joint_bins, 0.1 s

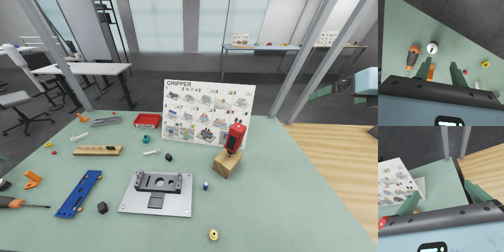R joints 134 79 -81 118 -107 81 -133, 518 -423 315, 71 -10 -70, -15 -99 0, 110. L joints 99 80 -69 66 85 -94 86, 438 679 98, 0 0 -100, 99 17 0, 46. Torso joints 419. Base. Head 0 40. Camera 192 0 487, 76 0 -64, 0 -100 0

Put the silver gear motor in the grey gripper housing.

128 128 128 128 128 128 128 255 128 129 128 128 128 128 128 107 128 128 128 128 128 128
